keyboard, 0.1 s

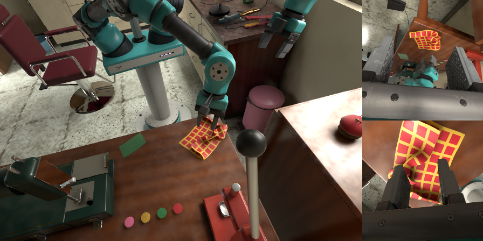R 35 493 376, -23 92 -33, -96 -16 24, 39. L 283 372 592, -36 91 -19, 47 0 -88, 72. Camera 599, -8 78 62, 99 11 0

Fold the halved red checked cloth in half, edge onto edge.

R> a12 r1 s1 i2 e3 l2 z2 L> a7 f4 s3 q1 l1 x2
